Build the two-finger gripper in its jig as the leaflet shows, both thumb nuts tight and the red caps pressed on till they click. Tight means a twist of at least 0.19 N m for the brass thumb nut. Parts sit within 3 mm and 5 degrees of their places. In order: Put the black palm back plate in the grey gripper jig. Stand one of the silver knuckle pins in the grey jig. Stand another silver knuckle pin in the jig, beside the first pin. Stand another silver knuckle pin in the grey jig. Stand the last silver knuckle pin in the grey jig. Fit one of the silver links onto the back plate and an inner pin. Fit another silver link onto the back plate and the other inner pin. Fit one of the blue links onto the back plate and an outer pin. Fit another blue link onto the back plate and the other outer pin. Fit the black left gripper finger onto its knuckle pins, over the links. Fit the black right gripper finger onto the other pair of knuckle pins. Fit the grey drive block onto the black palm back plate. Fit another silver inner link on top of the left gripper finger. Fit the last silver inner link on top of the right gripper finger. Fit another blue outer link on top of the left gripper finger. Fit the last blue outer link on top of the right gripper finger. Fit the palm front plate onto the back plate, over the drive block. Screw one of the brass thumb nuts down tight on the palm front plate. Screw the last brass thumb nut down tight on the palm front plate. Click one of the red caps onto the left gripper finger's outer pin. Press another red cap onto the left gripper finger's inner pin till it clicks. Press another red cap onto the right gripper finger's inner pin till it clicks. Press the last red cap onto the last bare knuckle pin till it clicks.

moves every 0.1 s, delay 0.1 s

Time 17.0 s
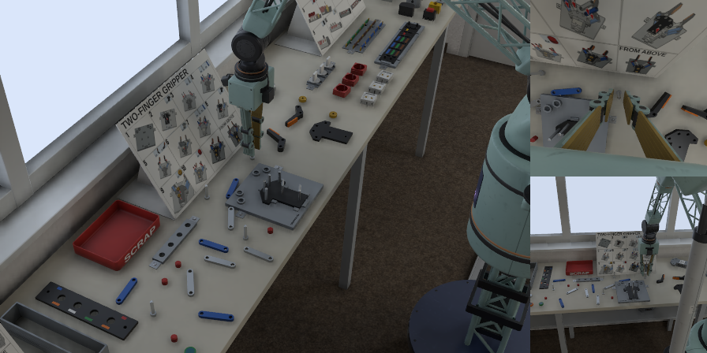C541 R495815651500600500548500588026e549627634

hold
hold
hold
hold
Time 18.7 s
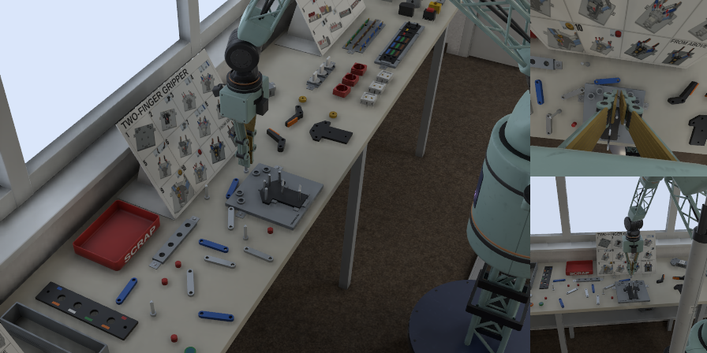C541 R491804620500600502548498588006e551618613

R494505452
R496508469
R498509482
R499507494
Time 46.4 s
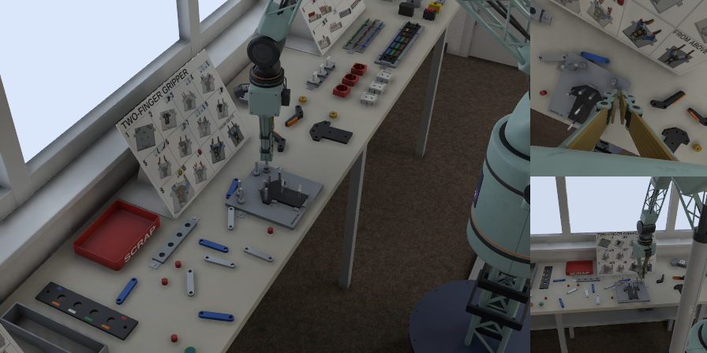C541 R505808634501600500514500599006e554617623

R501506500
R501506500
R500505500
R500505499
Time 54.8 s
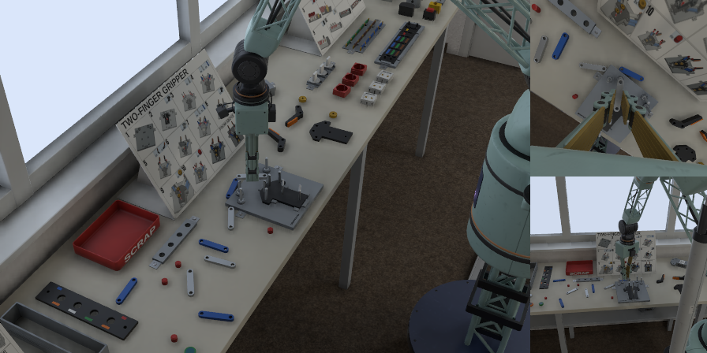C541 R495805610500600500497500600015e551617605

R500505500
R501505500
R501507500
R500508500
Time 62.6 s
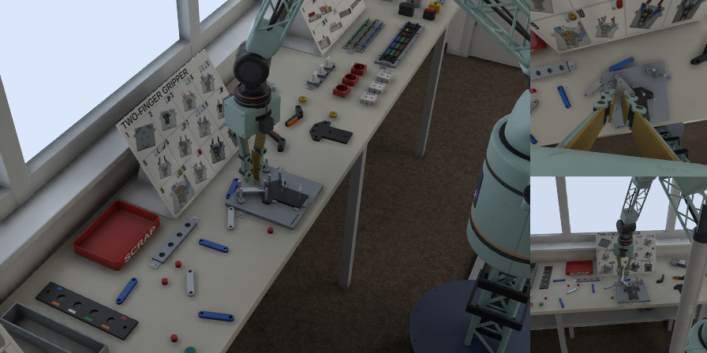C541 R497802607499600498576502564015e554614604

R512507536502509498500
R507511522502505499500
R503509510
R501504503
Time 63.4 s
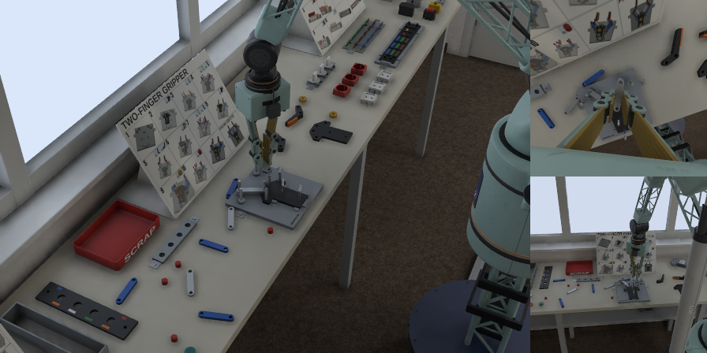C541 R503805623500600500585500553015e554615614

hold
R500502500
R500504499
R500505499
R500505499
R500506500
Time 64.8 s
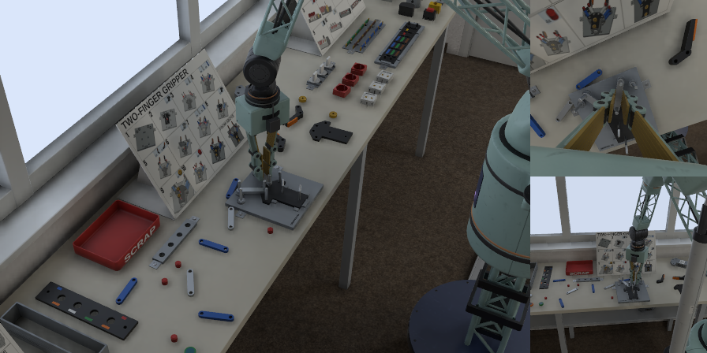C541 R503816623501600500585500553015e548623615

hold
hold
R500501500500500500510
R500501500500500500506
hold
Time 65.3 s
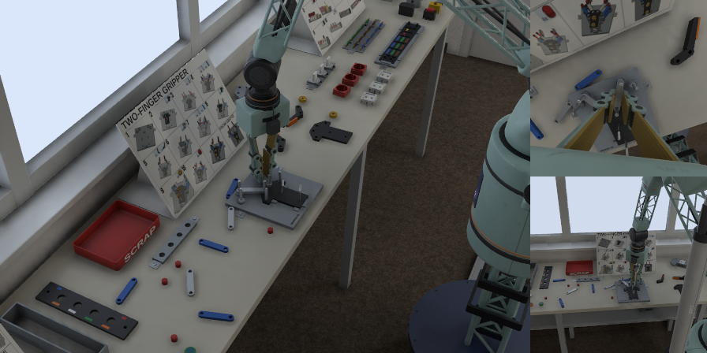C541 R503817623500600500585500553015e547624616

hold
hold
hold
R500498500
R500494500
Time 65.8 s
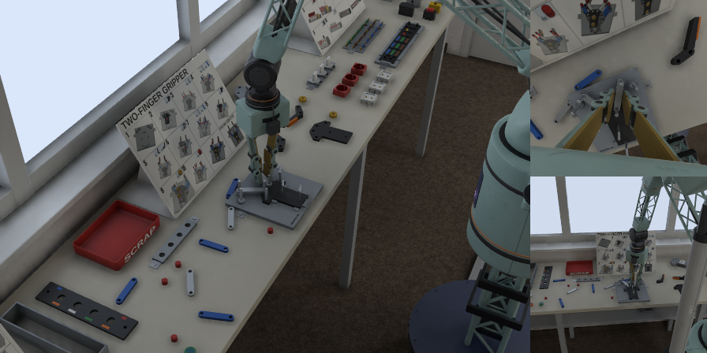C541 R503818623500600500585500553021e547624616

R500488500
R500478500
R500471500
R500475500
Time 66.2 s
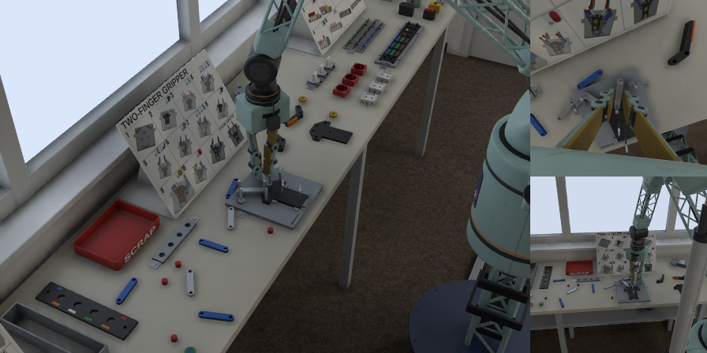C541 R503813623500600500585500553021e550620615

R498486499500499500540
R489496497500493500540
R479499495500485499540
R466501492500476499540
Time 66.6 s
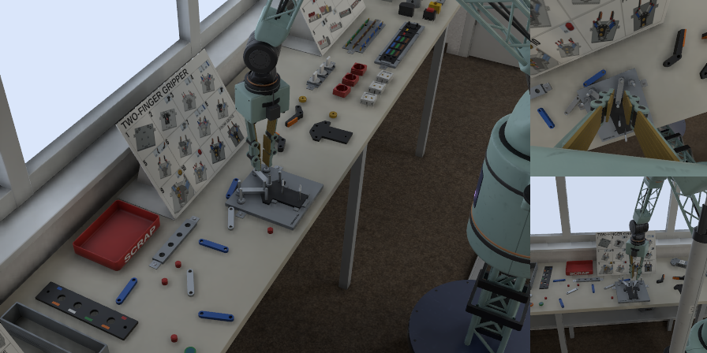C541 R501805623499600500583501556029e554615614

R458501490500470500540
R460501490500472501535
R467503492500478501500
R481510495500487501500
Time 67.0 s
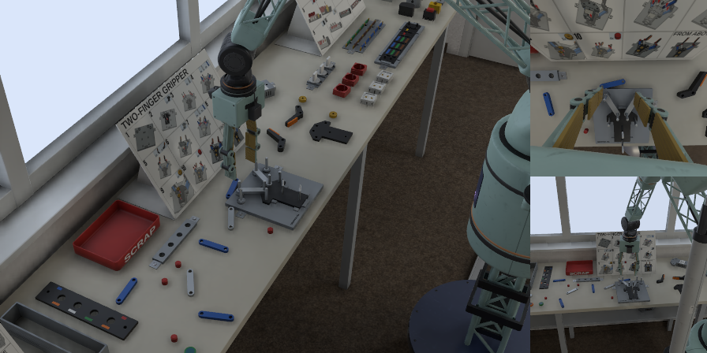C541 R486806619501600500557499582086e548621611

R492518498500494501500
R498523499
R500521500
R501513500
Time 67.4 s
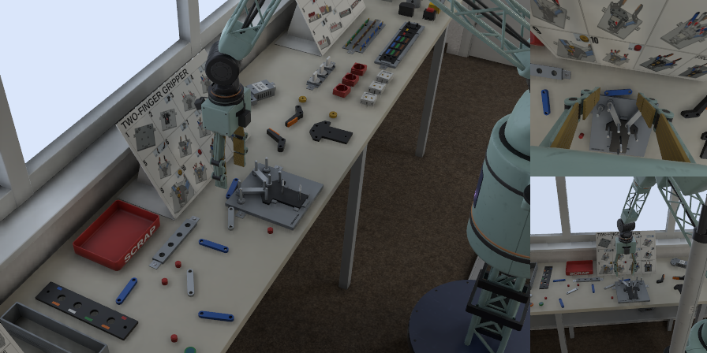C541 R480812618502600500546499589092e543628610

R500505500
hold
hold
hold
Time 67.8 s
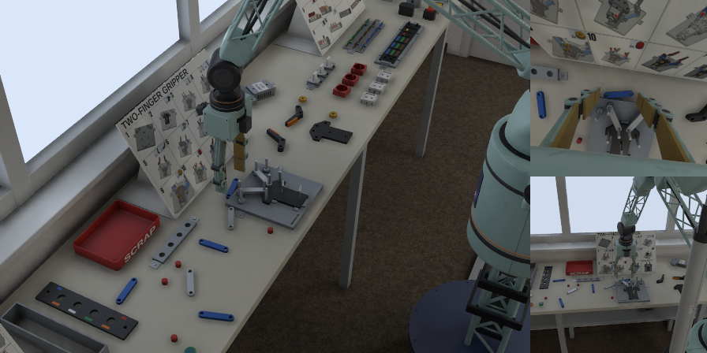C541 R480815618501600500546500589092e541630610

hold
hold
R500503500
R501507500
R501514500
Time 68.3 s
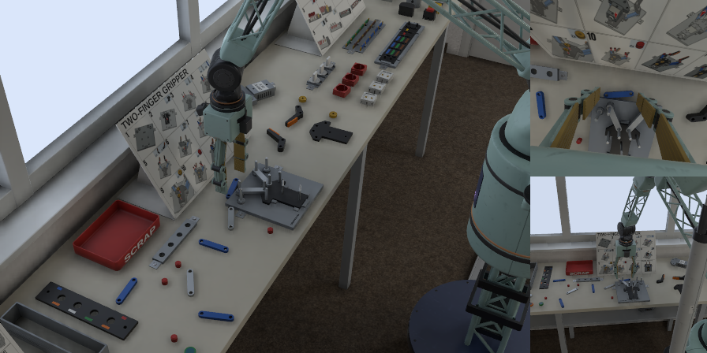C541 R481816618500600500546500589092e541630610

R500517500
R499515500
R500509500
hold
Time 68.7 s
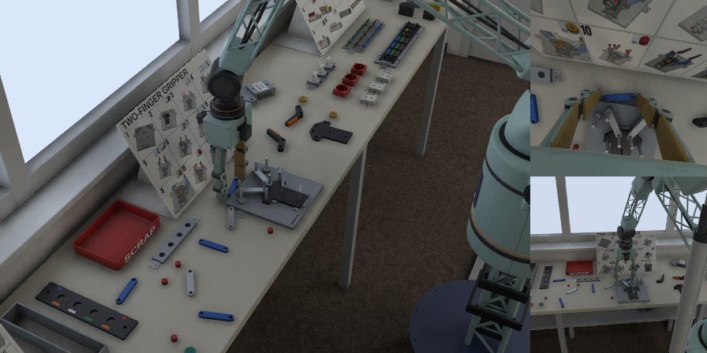C541 R481822618501600500546500589092e538634611

hold
hold
R500500500500499501460
R500500500500499500460
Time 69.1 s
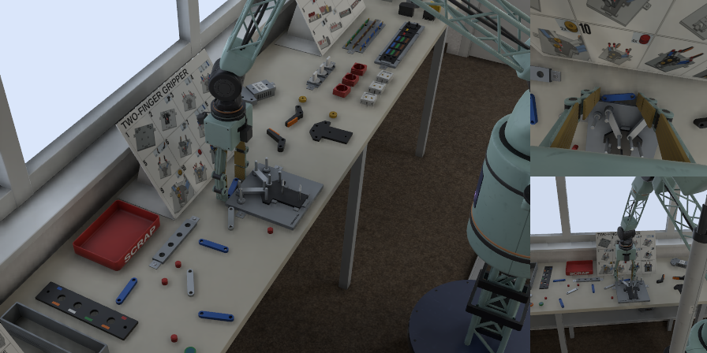C541 R481822618500600500546500589092e538635611

R500500500500500500460
R499500500500500500460
R500501500500500500490
R500501500500500500490
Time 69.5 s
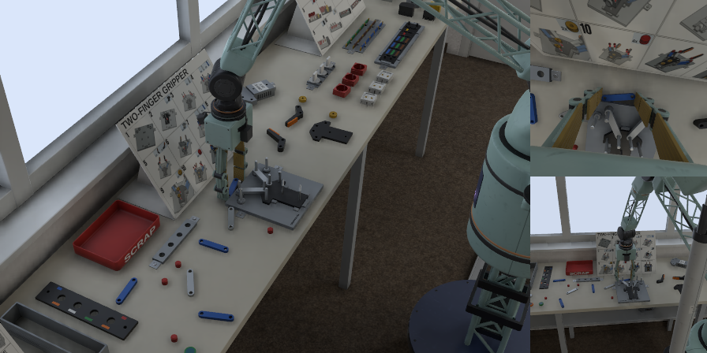C541 R481822618500600500546500589081e538635611

R500501500500500500490
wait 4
R500496500
R500489500
R500475500
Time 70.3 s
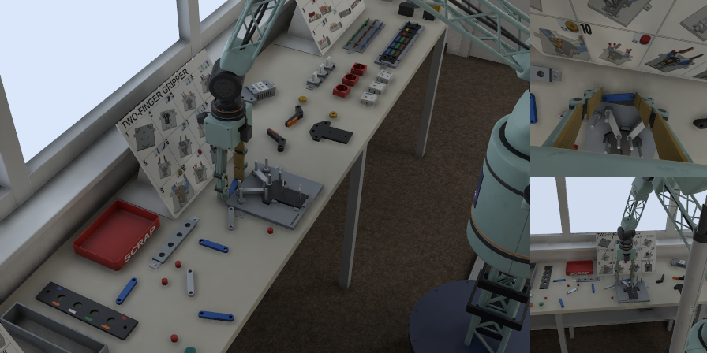C541 R481822618500600500546500589081e538635611

R500464500
R501462499500497499500
R502470498499492499500
R505483495500482499500
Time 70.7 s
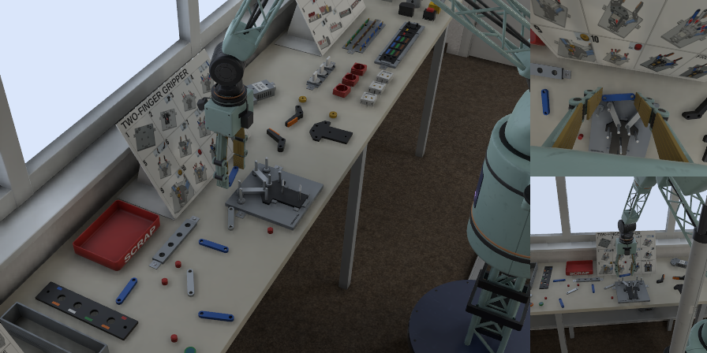C541 R481809618499600500544500590081e545625610

R508492492500473499500
R510499488500465500500
R512501487500459500500
R513500486500457500500
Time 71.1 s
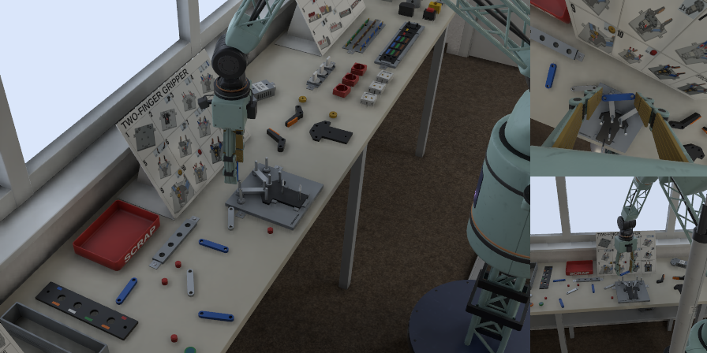C541 R484805615500600500510500600081e548621608

R513499486500457499500
R513500486500457499500
R513500486500456499500
R513500486499456499500
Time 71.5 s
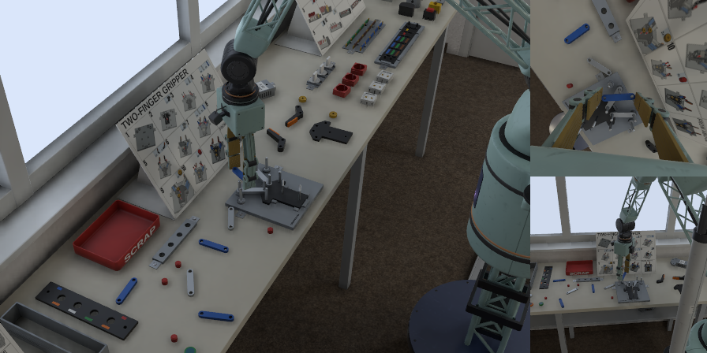C541 R489805609500600500450499586081e550619604

R512500487499457499500
R512500488499461499500
R510500489500467500500
R507499492500476500500
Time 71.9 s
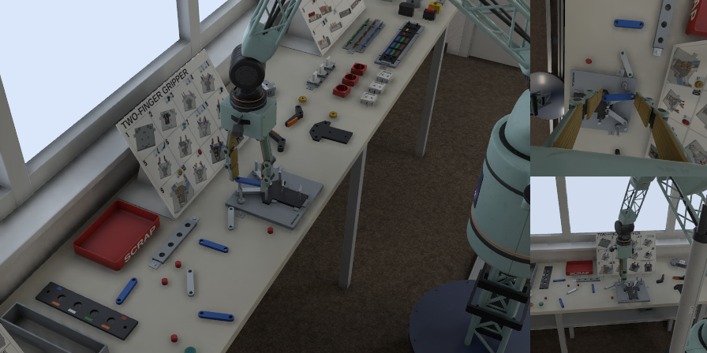C541 R494805603500600500409500541081e551617600

R505500495500485500500
R502500498499493499500
hold
hold
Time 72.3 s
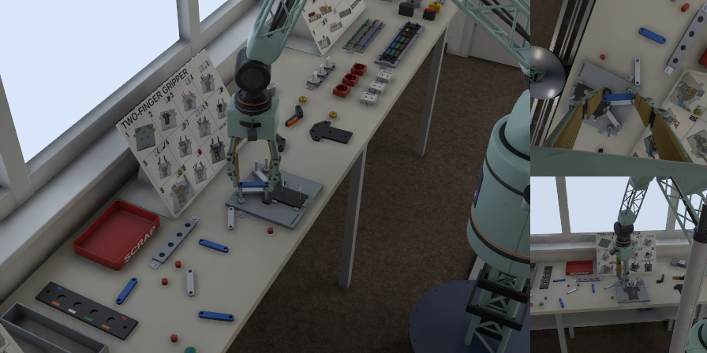C541 R496805601500600500401500517081e552616599

R500500501500500500500
hold
R500500500
hold
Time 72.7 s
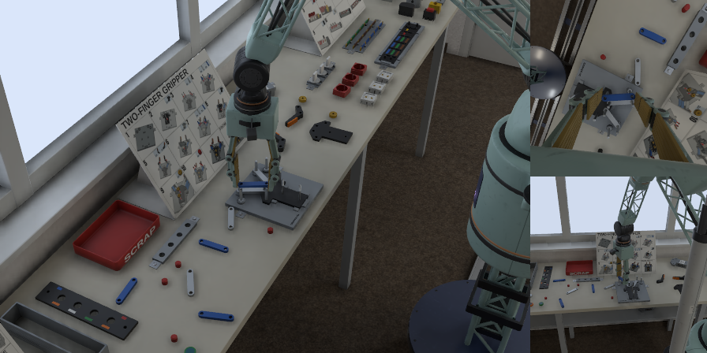C541 R496805601500600500401500517081e552616599

hold
hold
R500501500500499500500
R500503501
R499505501
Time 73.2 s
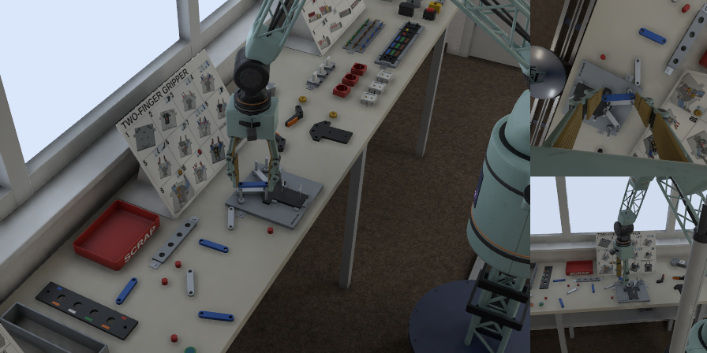C541 R496805601500600500401500517081e551616599

R499506500500499501500
R500507500
R500508500
R500511500
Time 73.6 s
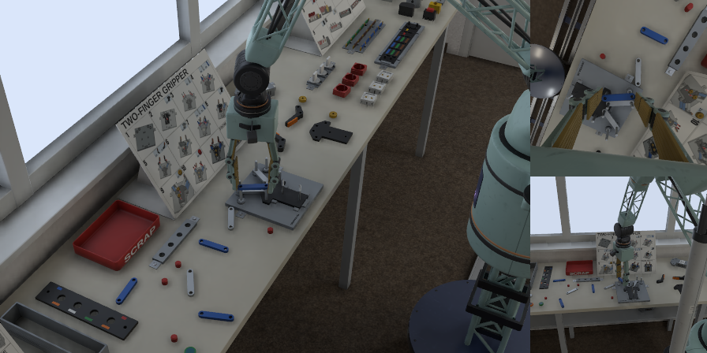C541 R496807601500600500401500515081e550618599

R500515500
R500517500
R500516500
R500513500
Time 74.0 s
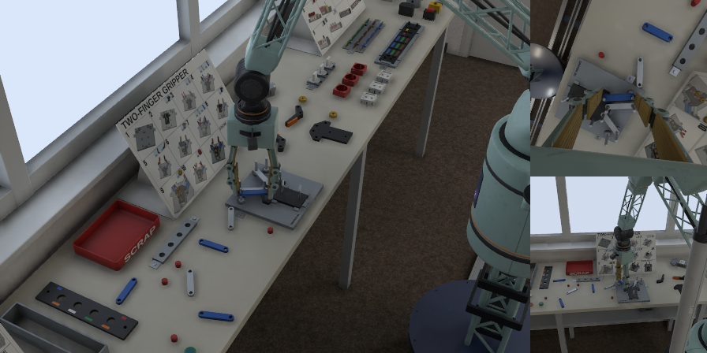C541 R496813601500600500401500515081e547622599

R500510500
R500505500
hold
hold
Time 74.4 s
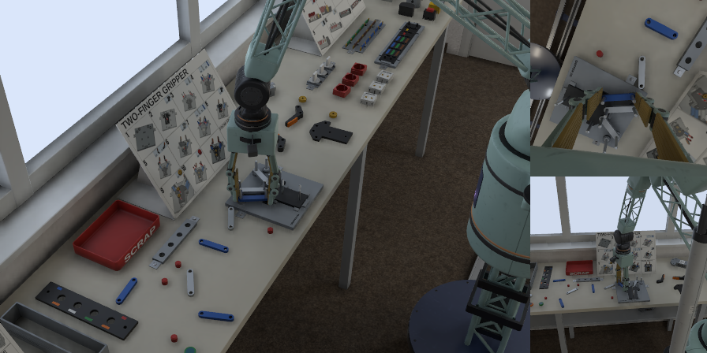C541 R496817601500600500401500515081e544625599

R500501500500500500510
R500501500500500500506
hold
hold
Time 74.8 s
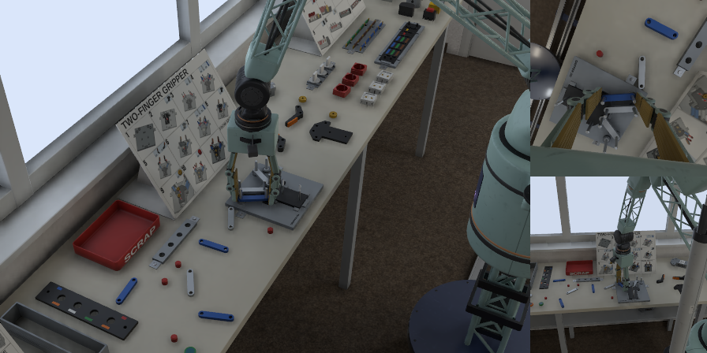C541 R496817601500600500401500515091e544625599

hold
hold
R500499500
R500496500
R500491500
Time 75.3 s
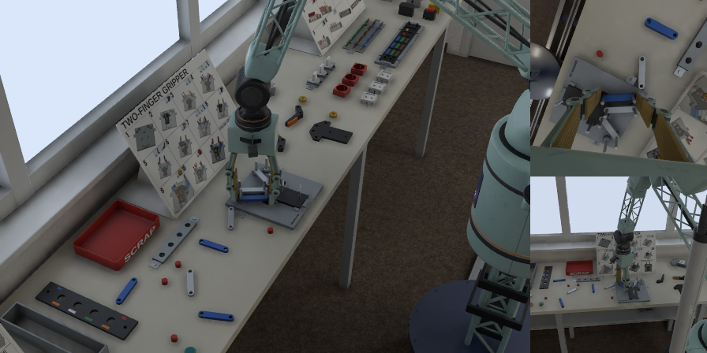C541 R496817601500600500401500515087e544625599

R500480500
R500469500
R500468499500501499500
R498475498500503499500
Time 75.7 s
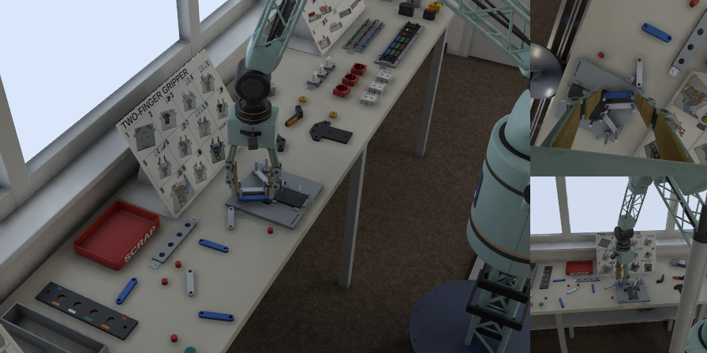C541 R496810601499600500401499515087e549619599

R495489493500509499500
R492498488500517499460
R488506481500526499460
R485509475500532500460
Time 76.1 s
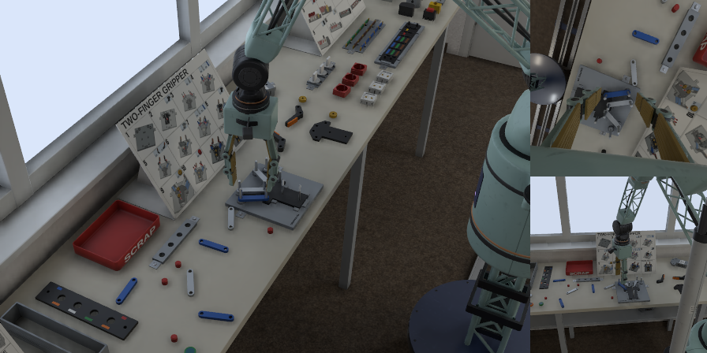C541 R494803598500600500404500528087e552615597

R483508471500536500500
R483509471500537501460
R482509472500538501472
R482509471499538501500
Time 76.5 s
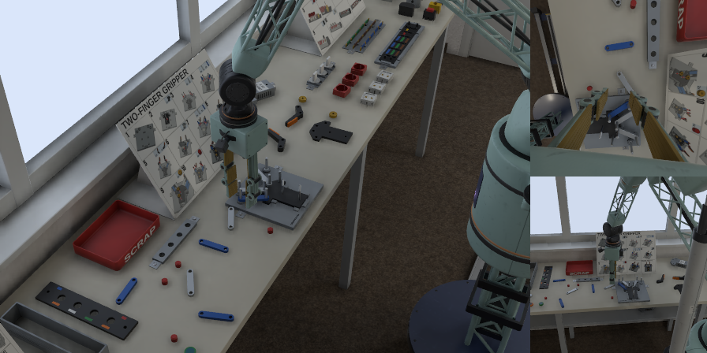C541 R487807588501600500429500571047e547621590

R482509471499538501500
R482509471499538501500
R482508471499538501500
R482509472499538501500
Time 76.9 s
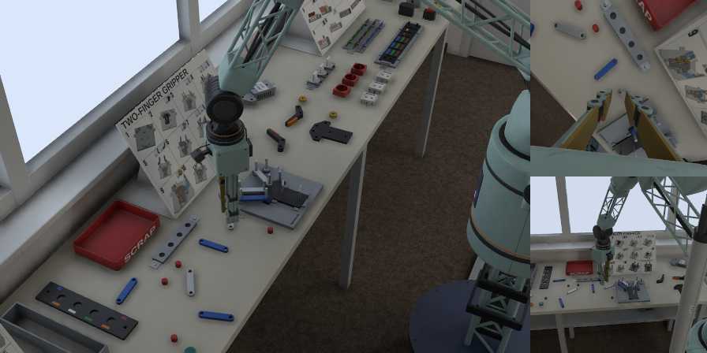C541 R480810576501600500477500597033e543627582

R483509473500535501500
R486507476500531501500
R490507482499524501500
R492505488499516502500
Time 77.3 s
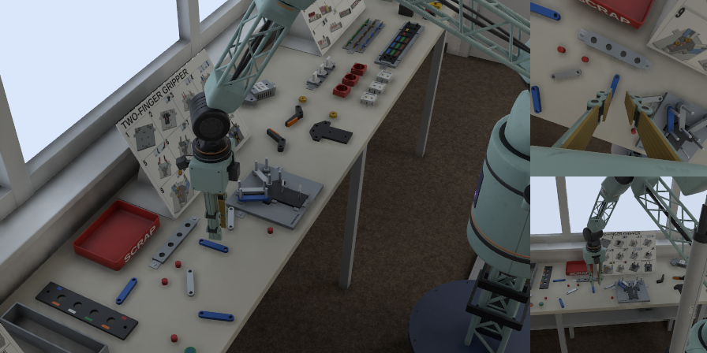C541 R473814565501600501527499596033e540633574

R496503494499508502500
R498502497499503501500
R500501500
hold
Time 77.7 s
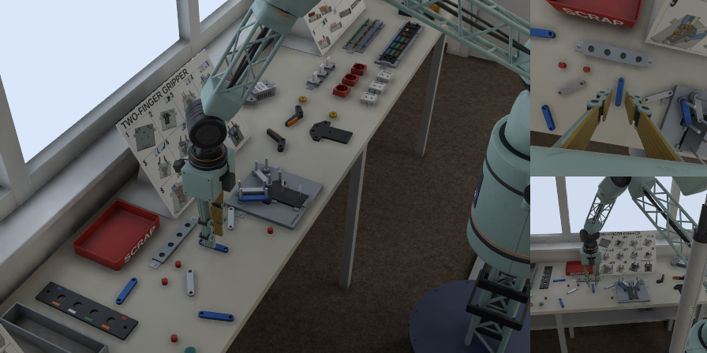C541 R471815562500600500542500591033e539635572

hold
hold
hold
R500503501
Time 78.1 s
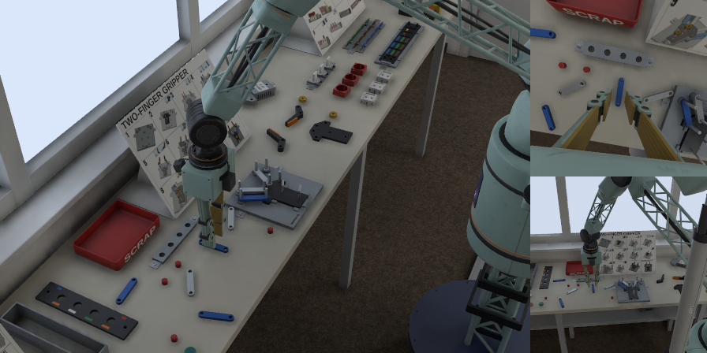C541 R471815562500600500542500591033e539635573

R500507502
R500513502500499500500
R499516501
R499514500
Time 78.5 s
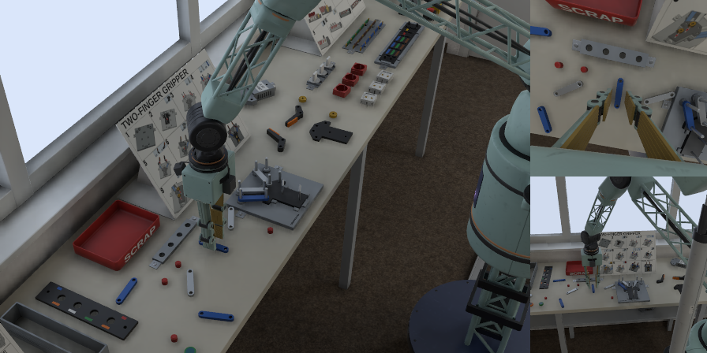C541 R471819562500600500541500591033e538637573

R500509500
R501504500
hold
hold
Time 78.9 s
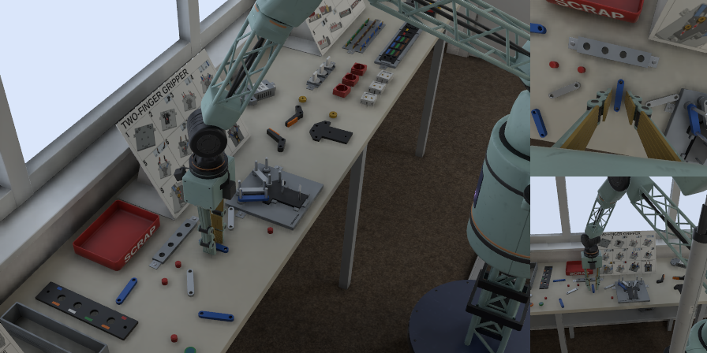C541 R471822562500600500541500591033e536640573

R500500500500500500467
hold
hold
hold
hold
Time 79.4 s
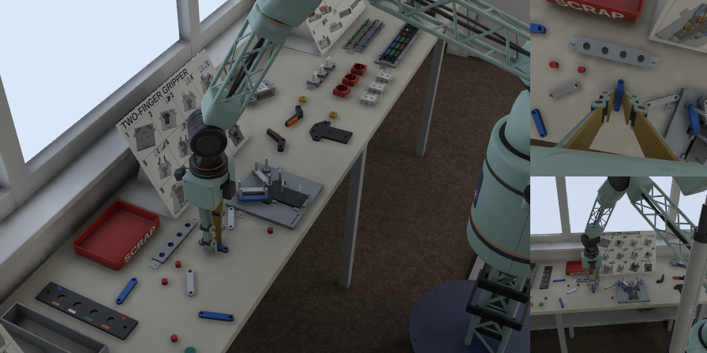C541 R471822562500600500541500591016e536640573

hold
hold
hold
R500495500
R500487501
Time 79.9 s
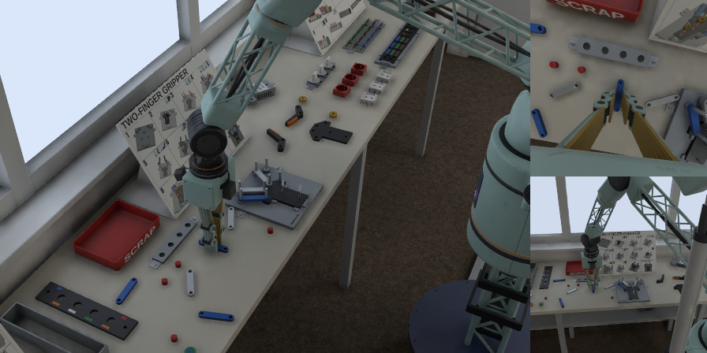C541 R471822562500600500541500591015e536640573

R503474506500502500500
R508464513500504500500
R516465527500507499500
R524473541500510499500
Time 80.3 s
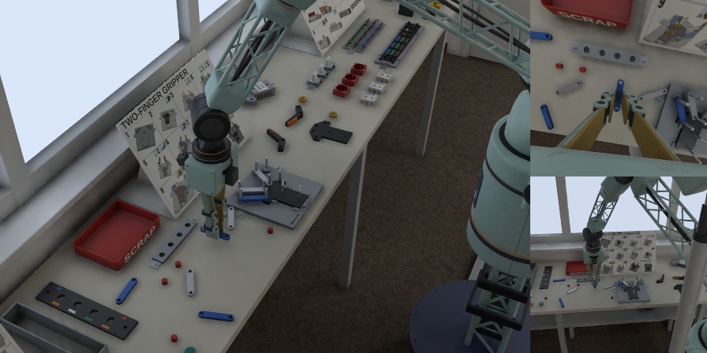C541 R473811566499600500544501590015e540632575

R531487553500514498500
R536493560500516498500
R536498562501516498500
R537499563501516498500
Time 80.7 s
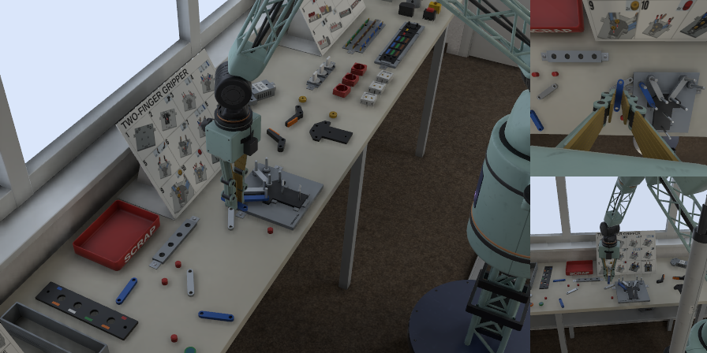C541 R486806588499600499561502579015e548621588

R537499562501516498500
R536499561501516498500
R533499557502515498500
R530499550502513498500
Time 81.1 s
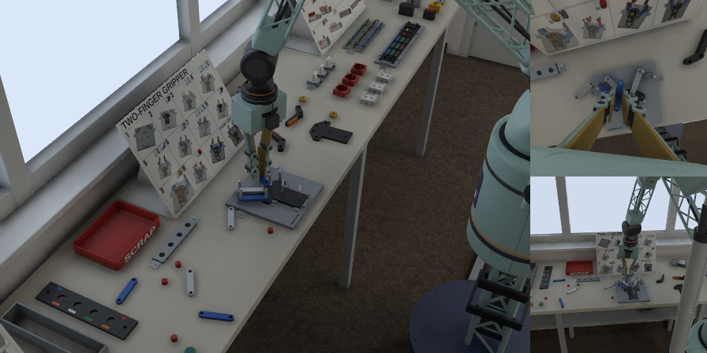C541 R501805613499600498577502563015e553615606

R522501537502510498500
R514501524502506499500
R506501511502503499500
R502500504
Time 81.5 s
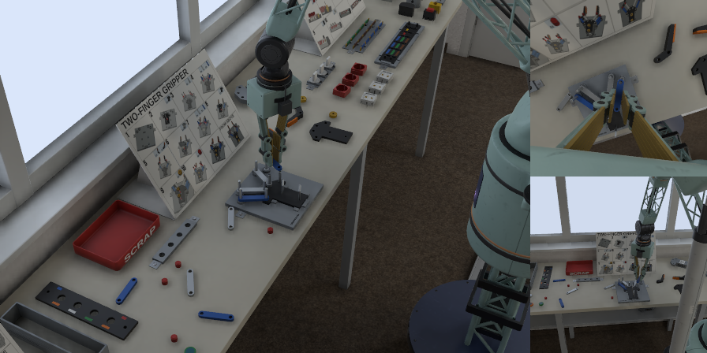C541 R510805626499600499585501553015e557613618

hold
hold
R500500500
hold
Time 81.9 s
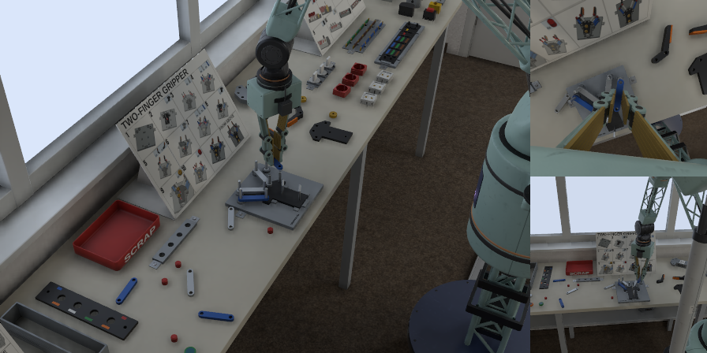C541 R510805627500600500585500553015e557613617

hold
R500502500
R500503500
R500505500
R500505499
R500507499
